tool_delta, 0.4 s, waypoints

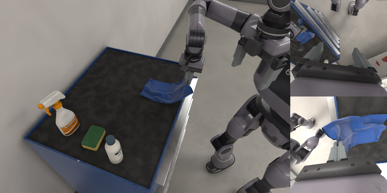R 173 599 619, 0 100 -1, -94 0 34, 4. L 282 367 405, 0 100 0, 39 0 -92, 94. Camera 1595, -2 75 66, 100 3 0

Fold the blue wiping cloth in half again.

R503529493515500504498 L500500500
